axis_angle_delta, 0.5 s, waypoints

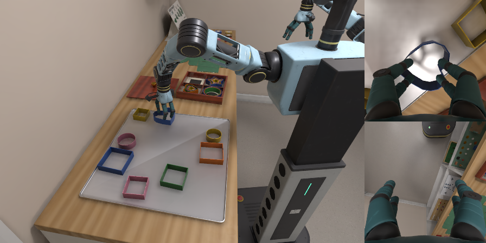R 540 -179 1161, 0 0 -100, 0 100 0, 112, tips 19 -66 131, 19 66 131, -19 66 131, -19 -66 131. L 225 577 915, 0 0 -100, 91 40 0, 47, tips 19 32 131, 19 -31 131, -19 -31 131, -19 31 131. Base. Camera -682 568 1589, 78 -6 -63, -9 -100 0

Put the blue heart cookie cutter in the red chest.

right position: 0.0 0.0 0.0; rotation: 0.91 -0.41 0.08 0.1
left position: 2.3 -1.4 3.5; rotation: 0.75 -0.65 0.11 0.2; gripper: 11.2; thumb: -0.2 3.4 -0.4; index: 0.0 -4.7 -1.0; middle: 0.0 -4.7 -1.0; ring: 0.0 4.6 -1.0
base: -0.1 0.0 0.0
